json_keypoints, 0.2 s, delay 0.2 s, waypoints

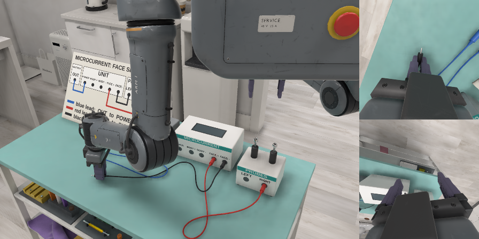R 501 -64 974, 0 0 -100, 0 -100 0, 94. L 213 500 809, 0 9 -100, 100 -3 0, 11. Base. Camera -560 128 1549, 83 10 -55, 10 -99 -4
{"right": {"points": [500.8, -64.0, 1093.9, 500.7, -6.9, 974.0, 500.7, -120.9, 973.9]}, "left": {"points": [212.4, 489.5, 928.9, 228.1, 500.0, 809.4, 197.3, 501.0, 809.4]}, "base": [0.0, 0.0, 0.000]}

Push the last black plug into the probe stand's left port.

{"right": {"points": [500.7, -64.3, 1093.8, 500.6, -7.3, 973.8, 500.7, -121.3, 973.8]}, "left": {"points": [207.3, 472.6, 949.2, 218.6, 481.6, 829.7, 198.8, 484.2, 829.7]}, "base": [-0.5, 0.7, 0.000]}
